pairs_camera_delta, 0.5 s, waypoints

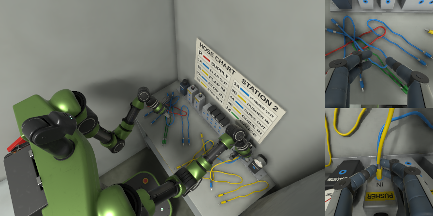R 443 271 1171, 20 45 87, -58 -66 47, 5, tips 0 -12 144, 12 10 146, -12 11 146. L 37 24 1319, 48 22 85, 48 74 -46, 25, tips 0 21 145, 12 -21 147, -12 -21 147. Base. Camera 1277, -10 -52 -85

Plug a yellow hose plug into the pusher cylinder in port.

R: position x=-2 y=+2 z=-1 rotation rx=+0.2 ry=+0.2 rz=-0.2 grip=-5 thumb thumb_x=+0 thumb_y=+25 thumb_z=-15 index index_x=+0 index_y=-21 index_z=-11 middle middle_x=+0 middle_y=-22 middle_z=-11 | L: position x=+0 y=-1 z=+0 rotation rx=-0.1 ry=-0.3 rz=+0.2 grip=-1 thumb thumb_x=+0 thumb_y=+0 thumb_z=+0 index index_x=+0 index_y=-1 index_z=+0 middle middle_x=+0 middle_y=-1 middle_z=+0 | base forward=+0 left=+0 turn_left=+0.0
